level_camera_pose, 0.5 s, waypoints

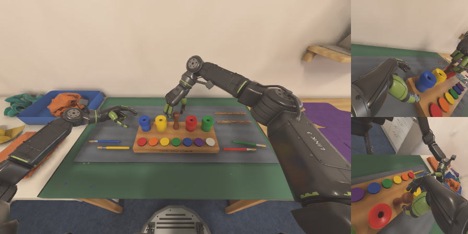R 4 383 399, 0 100 -1, -84 0 -55, 43, tips 15 17 124, 24 75 125, 6 75 125, -10 42 58, -22 41 53. L -227 431 413, 86 49 -16, -18 -1 -98, 79, tips 15 1 125, 24 -93 126, 6 -93 126, -10 -40 66, -21 -39 60. Base. Head 0 45. Camera 531, 0 71 71, 100 0 0
R501596350500600499416500445043t500500500i500500500m500500500r500500500l500500500 L443608353586549484482499402079t500500500i500500500m500500500r500500500l500500500 B500500500 E500500

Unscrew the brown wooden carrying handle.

R501595350500600500407500537045i500501500m500502500r500499506l500498506
